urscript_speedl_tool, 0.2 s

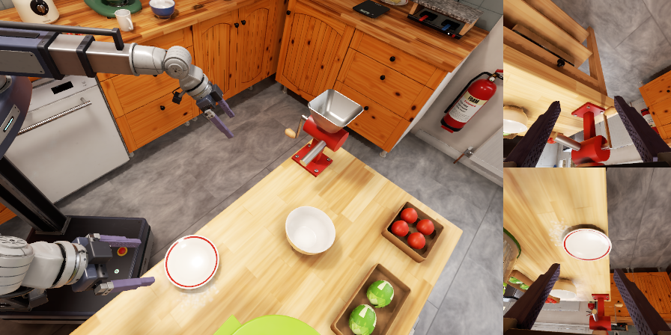R -183 592 190, 52 80 30, -51 1 86, 80. L -18 599 621, 56 83 0, 0 0 100, 80. Camera 746, 6 79 60, 100 -8 0

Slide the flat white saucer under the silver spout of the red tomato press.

speedl(in_tool([0.058, 0.001, 0.078, 0.00, -0.01, 0.00]), a=5) # right
rq_move(0) # right
speedl(in_tool([0.054, -0.001, 0.081, 0.00, -0.01, 0.00]), a=5) # left
rq_move(0) # left
